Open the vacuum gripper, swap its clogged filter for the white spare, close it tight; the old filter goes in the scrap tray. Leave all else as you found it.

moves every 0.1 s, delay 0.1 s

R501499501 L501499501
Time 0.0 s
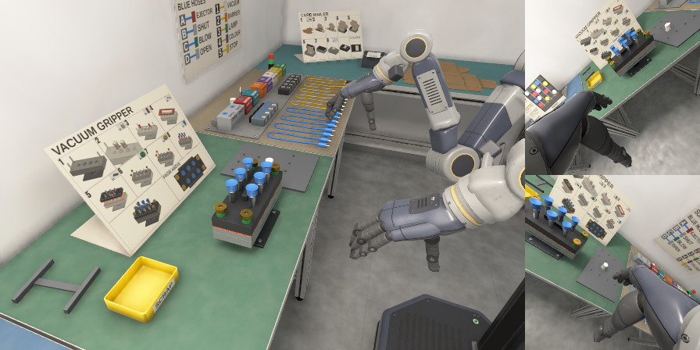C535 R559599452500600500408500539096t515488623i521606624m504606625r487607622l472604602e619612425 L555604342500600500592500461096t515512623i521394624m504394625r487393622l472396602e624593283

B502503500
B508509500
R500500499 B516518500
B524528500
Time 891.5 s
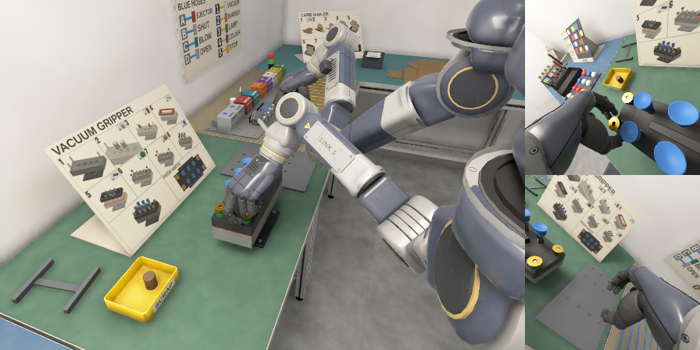C535 R522603474500600500403500522037t515521624i524573625m506573626r490541566l478539560e540594410 L492619385500600500579500562035t515478624i524428626m506428625r490460565l479461560e560591340

hold
hold
L501500499t500497500i500505499m500503500
Lt500496500i500506499m500504500
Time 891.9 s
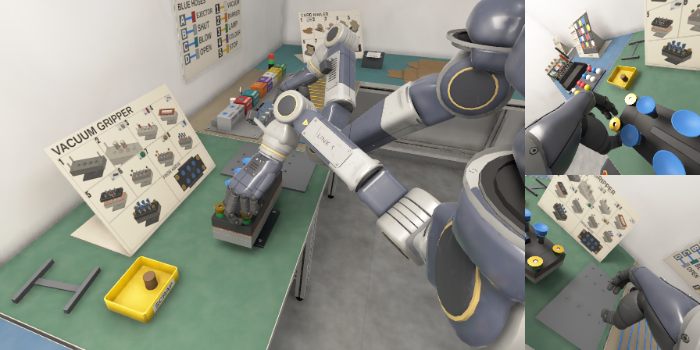C535 R522603473500600500403500522037t515521624i524573625m506573626r490541566l478539560e539594410 L492619385500600500576500565035t515478624i524428626m506428625r490460565l479461560e560589342

Li500505500m500504500
Lt500497500i500504500m500504500
Lt500497500i500504500m500504500
Lt500497500i500505500m500504500
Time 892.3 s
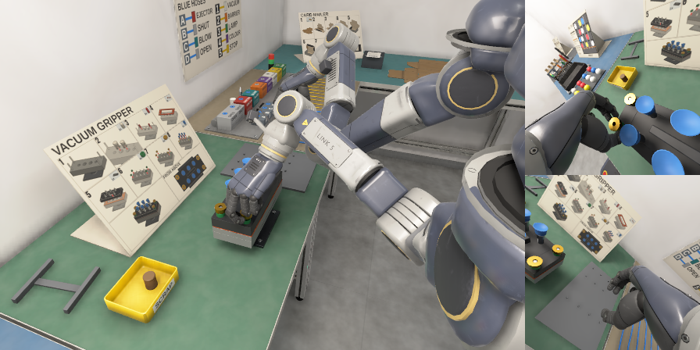C535 R522603474500600500403500522037t515521624i524573625m506573626r490541566l478539560e539594410 L492619385500600500576500565025t515474624i524435625m506433625r490460565l479461560e560589342

Lt500496500i500499500m500504500
Lt499501500m500504500
L501500499500504500500t500499500i499502500m501500500
L501500499500522499500t500492498i499506499m500503499r500499499l500500499
L501501499500541499500t501485496i499509498m500505497r500500497l501500497
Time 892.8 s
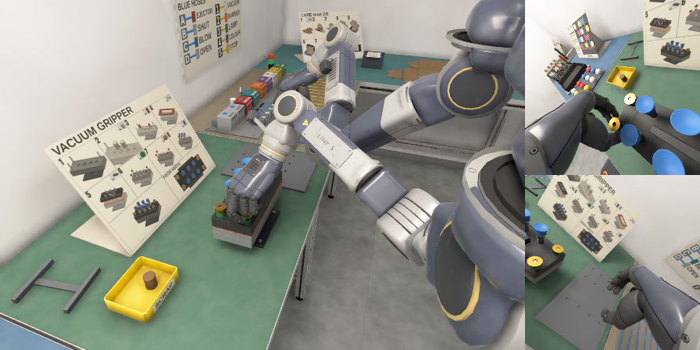C535 R522603474500600500403500522037t515521624i524573625m506573626r490541566l478539560e539594410 L492619385500600500578500563022t515473624i524435625m506436625r490460565l479461560e560589341

L501500498500550500500t500488497i499507498m500505498
L501500498500551501500t500487497i499508498m500506498r500500497l501499497
L500500499500551500500t500486496i499509498r500500497e498523472
L500500499500551500500t501484495i498510497m499508497r500500497l500500498
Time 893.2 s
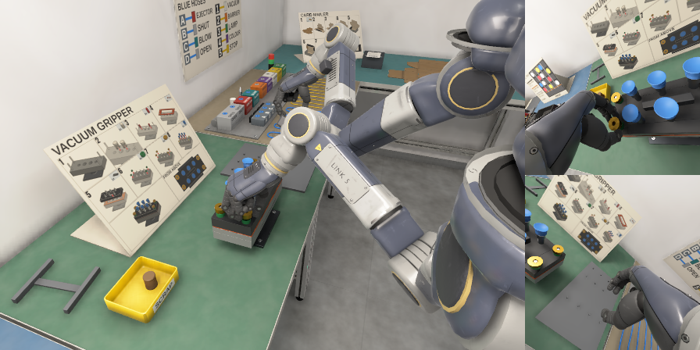C535 R522603473500600500403500522037t515521624i524573625m506573626r490541566l478539560e539594410 L492619385500600499600500498019t516471624i524436626m506436625r490460562l479460556e563602328

L501501499501551500500t501482494i498511496m499509496r500500497l500500498
L501500498501547500500l500500498
L501500498501529500500r500499498l500499498
L501500498500510500500l500499498
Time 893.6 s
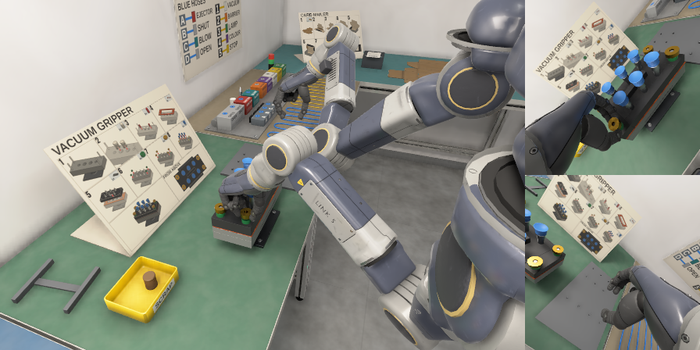C535 R521603473500600500403500522037t515521624i524573625m506573626r490541566l478539560e539594410 L492619385500600500571500430018t516470624i524437625m505437625r491460559l479460554e558609320

L501500499500502500500
Lr499499499l500499498
hold
Lt501487496i499507498m500506498
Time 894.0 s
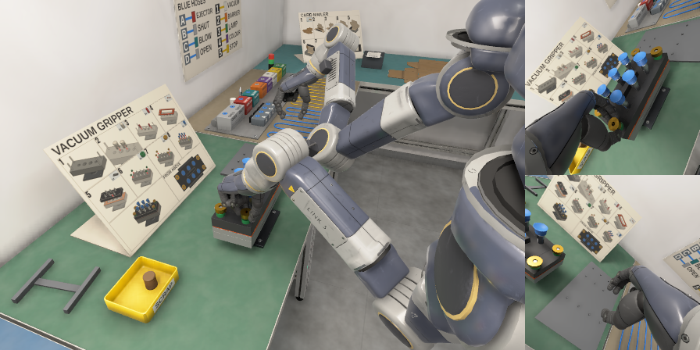C535 R522603474500600500403500522037t515521624i524573625m506573626r490541566l478539560e540594410 L492620385499600500564501423018t516470624i524437625m505437625r490459557l478459551e556609320

Lt500495499i500503499m500502499r501500500l500500501
Lt500501500i500499500m500499500r501501501l500501501
Lt500502500i500498500m500498500
Lt500503500i500497500m500497500
Lt500504500i500496500m500496500
Lt500505500i500494500m500494500r500501502l501501502
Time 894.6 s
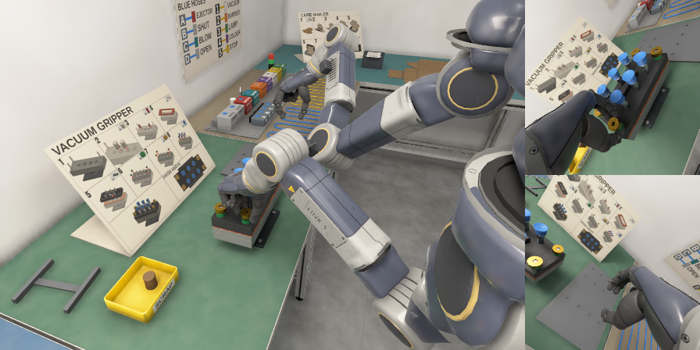C535 R522603474500600500403500522037t515521624i524573625m506573626r490541566l478539560e539594410 L492620385499600500564500423025t515473624i524434625m505434625r491460558l478459552e556609320

L500499498r499499504l501501505
Li500497500m501497500r499500505
Lr500501503l500501503
L500499499500496500500r500501503l500501502
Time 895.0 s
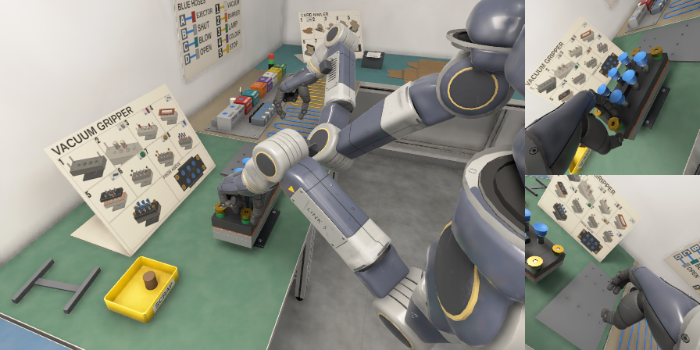C535 R522603474500600500403500522037t515521624i524573625m506573626r490541566l478539560e539594410 L492620385499600500564500423034t515478624i524429625m506428625r490460562l479460556e556609320

L500500499500478500500l500500502e511495505
L501500499500459500500r500500502l500500502
L502499499500451500500t500501500
L501498499500449500500r500499501
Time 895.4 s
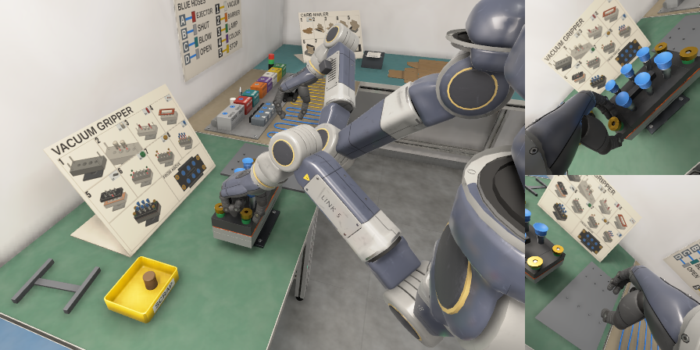C535 R522603473500600500403500522037t515521624i524573625m506573626r490541566l478539560e539594410 L492620385500600500590500456035t515478624i524428625m506428625r490461565l479461559e561607322

L500498500500448500500
L500499499499448501500
L500499499499449501500
L500498499500453500500e489466534
